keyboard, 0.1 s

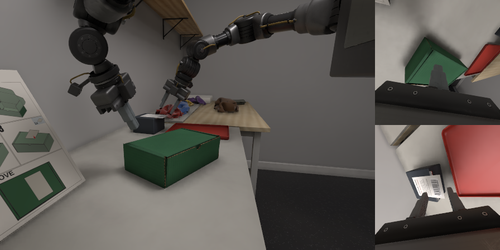R -92 135 942, -48 87 15, 83 50 -26, 47. L -142 120 527, 32 88 34, 18 -42 89, 0. Base. Camera 1052, 0 22 97, 100 -1 0

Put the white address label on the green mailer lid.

R> a4 f3 w1
